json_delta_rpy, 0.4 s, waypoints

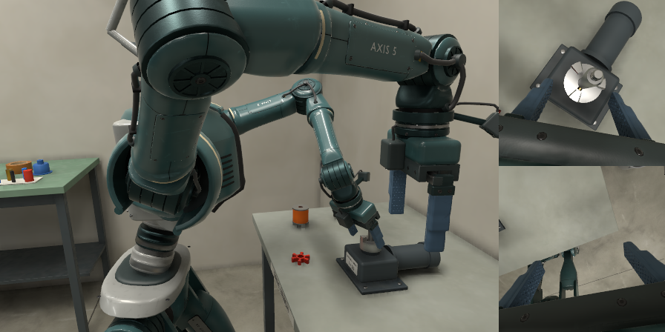R 409 -309 323, 0 0 -100, 0 -100 0, 110. L 468 80 115, 43 26 -87, 52 -85 0, 78. Base. Camera 203 -765 523, -3 97 -25, 100 2 -3

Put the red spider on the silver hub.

{"right": {"position": {"x": -0.1, "y": -0.1, "z": 0.0}}, "left": {"position": {"x": -58.9, "y": -6.4, "z": 30.8}, "rotation": {"roll": -4.0, "pitch": 6.4, "yaw": 3.3}}, "base": {"forward": -0.1, "left": 0.2, "turn_left": 0.0}}
